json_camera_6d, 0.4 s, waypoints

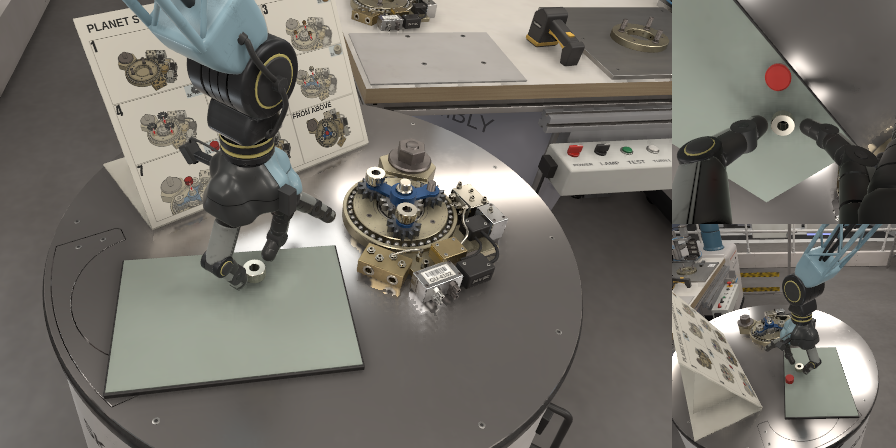R -109 48 741, -6 73 68, 58 -53 62, 38, tips 0 -32 175, 30 124 157, 0 30 178, -30 125 157. Base. Camera 584, 7 -74 -67
{"arm": {"position": [-0.109, 0.048, 0.741], "rotation": [-0.814, -0.429, 0.391, 0.577, -0.528, 0.623], "gripper": 0.038, "thumb": [0.000, -0.032, 0.175], "index": [0.030, 0.124, 0.157], "middle": [0.000, 0.030, 0.178], "ring": [-0.030, 0.125, 0.157]}, "base": [0.000, 0.000, 0.000]}

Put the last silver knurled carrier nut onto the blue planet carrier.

{"arm": {"position": [-0.109, 0.051, 0.744], "rotation": [-0.815, -0.428, 0.391, 0.577, -0.529, 0.622], "gripper": 0.037, "thumb": [0.000, -0.030, 0.176], "index": [0.030, 0.125, 0.157], "middle": [0.000, 0.028, 0.178], "ring": [-0.030, 0.124, 0.157]}, "base": [0.000, 0.000, 0.000]}
